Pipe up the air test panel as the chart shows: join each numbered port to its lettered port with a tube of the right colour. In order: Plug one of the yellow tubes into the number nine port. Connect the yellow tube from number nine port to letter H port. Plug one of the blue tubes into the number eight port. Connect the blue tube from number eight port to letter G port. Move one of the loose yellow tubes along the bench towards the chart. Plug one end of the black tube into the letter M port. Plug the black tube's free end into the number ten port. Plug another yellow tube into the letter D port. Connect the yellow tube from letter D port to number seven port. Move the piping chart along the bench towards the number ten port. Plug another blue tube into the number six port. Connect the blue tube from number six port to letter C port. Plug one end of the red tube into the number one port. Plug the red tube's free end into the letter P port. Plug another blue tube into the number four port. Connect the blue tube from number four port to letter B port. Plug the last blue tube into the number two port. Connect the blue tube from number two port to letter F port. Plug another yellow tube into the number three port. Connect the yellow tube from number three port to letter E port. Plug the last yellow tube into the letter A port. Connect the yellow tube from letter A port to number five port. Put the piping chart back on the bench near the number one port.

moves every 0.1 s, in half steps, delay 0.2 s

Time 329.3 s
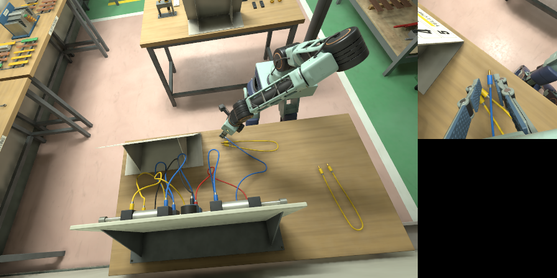C563 R492726370471594518554500584030e581608367

R500532506496500493500
R498538507496500493500
R499536504
R501530502497500499500
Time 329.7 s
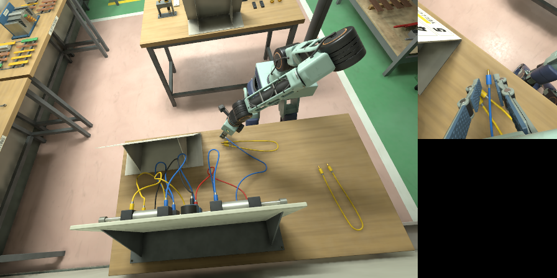C563 R492729370473595517554500584030e578608367

R500524500
R500512500
hold
hold
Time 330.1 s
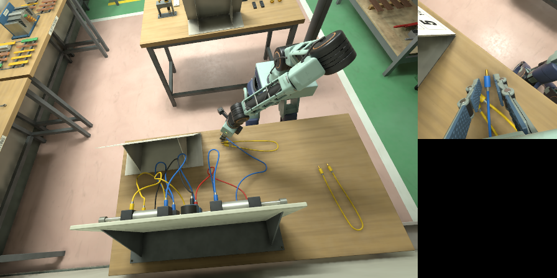C563 R492736371475596515554501584030e572609366

hold
R500500500500500500470
hold
hold
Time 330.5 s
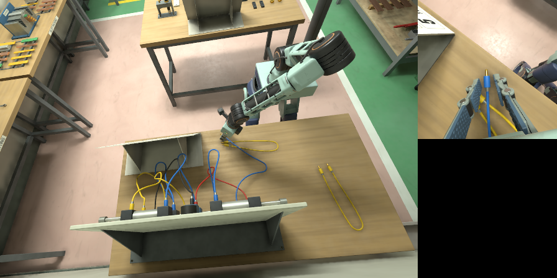C563 R492736371475596515554501584030e572609366

hold
hold
hold
R500492500
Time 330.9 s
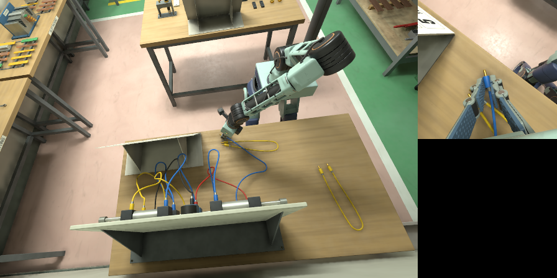C563 R492736371475596515554501584013e572609366

R502468499
R507442496502496499500
R517424488503490503500
R531414479506484506500
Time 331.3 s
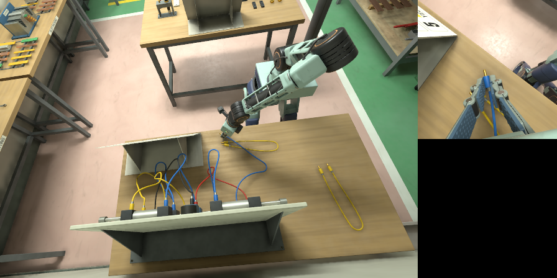C563 R492732371475596515554501584013e574607367

R547416469508478510500
R554428460510472511500e600494546
R553442457510466509500e586500542
R546456455511464507500e564498539
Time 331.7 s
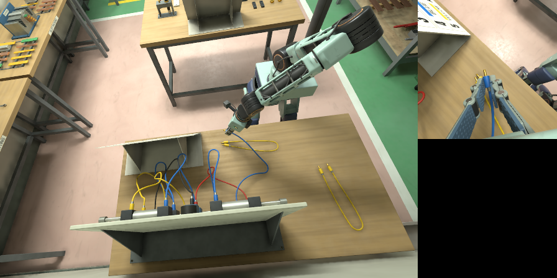C563 R500714365468594514541500591013e589601377

R539466455510464505500e542494536
R536472456510464503500e530492532
R533474455509462501500e521492531
R531476455507462502500e516492528
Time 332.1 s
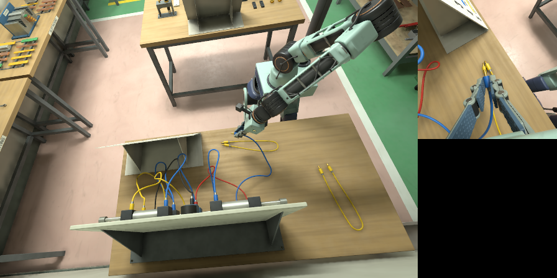C563 R510705356459591511516495599013e604600386

R529478456507464502500e511490526
R529480454510464503500e506490523
R525482456510464503500e500490519
R525484456509462501500e500490519
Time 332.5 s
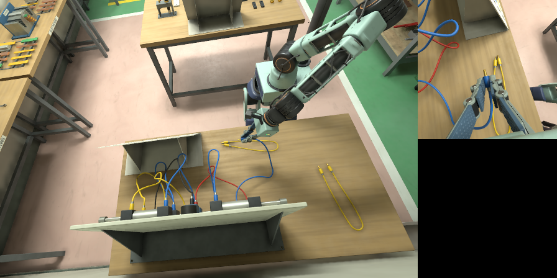C563 R516699346455589505488489599013e608598392

R523484456507464502500e497490516
R521484457508464504500
R519484456508464506500
R515486457508464506500
